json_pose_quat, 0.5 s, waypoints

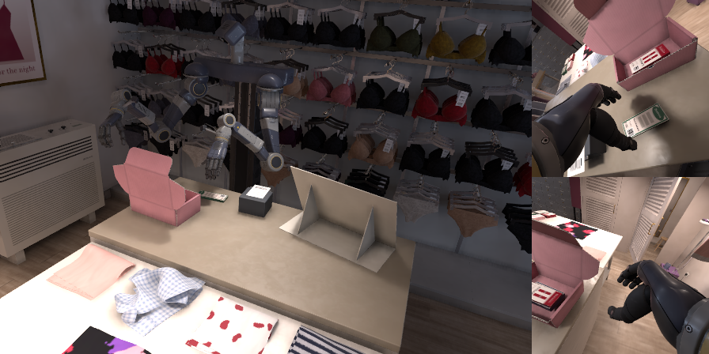R 591 -266 238, 17 42 -89, 98 -2 18, 52, tips 15 13 124, 20 81 125, 4 81 125, -12 81 121, -27 83 109. L 406 105 127, 0 0 -100, -98 -17 0, 90, tips 15 6 124, 21 -99 126, 4 -99 126, -12 -99 121, -28 -99 105. Base. Camera 1718 936 820, -83 -36 -41, -43 90 7
{"right": {"position": [0.591, -0.266, 0.238], "rotation": [0.088, -0.681, -0.695, -0.215], "gripper": 0.052, "thumb": [0.015, 0.013, 0.124], "index": [0.020, 0.081, 0.125], "middle": [0.004, 0.081, 0.125], "ring": [-0.012, 0.081, 0.121], "little": [-0.027, 0.083, 0.109]}, "left": {"position": [0.406, 0.105, 0.127], "rotation": [0.001, -0.766, 0.642, 0.001], "gripper": 0.090, "thumb": [0.015, 0.006, 0.124], "index": [0.021, -0.099, 0.126], "middle": [0.004, -0.099, 0.126], "ring": [-0.012, -0.099, 0.121], "little": [-0.028, -0.099, 0.105]}, "base": [0.000, 0.000, 0.000]}

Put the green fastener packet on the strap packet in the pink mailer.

{"right": {"gripper": 0.053, "index": [0.021, 0.080, 0.125], "middle": [0.004, 0.080, 0.125]}, "left": {"position": [0.405, 0.098, 0.017], "rotation": [0.000, -0.764, 0.646, 0.001], "gripper": 0.089, "thumb": [0.015, 0.005, 0.124], "middle": [0.004, -0.098, 0.126], "ring": [-0.012, -0.100, 0.121], "little": [-0.028, -0.100, 0.105]}}
